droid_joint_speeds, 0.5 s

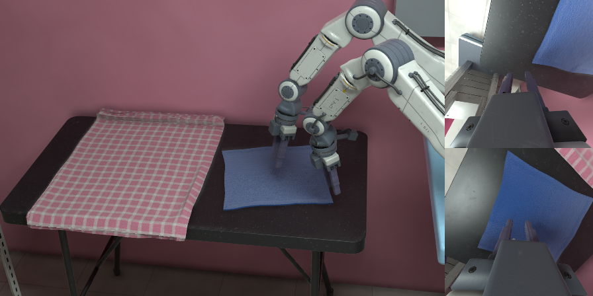R joints 11 46 100 11 23 -50, 770 -262 846, 19 4 -98, 50 -87 7, 27. L joints -39 48 97 24 40 51, 597 -148 848, -19 -18 -97, 52 -85 5, 27. Torso joints 709. Camera 561 1355 1915, 19 -83 -53, -98 -19 -5

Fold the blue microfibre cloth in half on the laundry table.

[-0.26, 0.58, -0.88, 0.16, 0.18, 0.27, 0.66, 0.00, 0.54, -0.69, 0.28, 0.32, 0.15, 0.66, 0.000]
